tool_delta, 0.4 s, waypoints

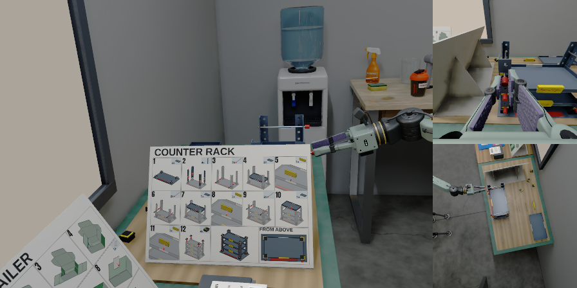R 263 414 1057, -94 28 17, 17 0 98, 13. Base. Camera 627, -2 33 94, 100 7 0

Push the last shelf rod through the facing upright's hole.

R503500510500499499487 B501500500
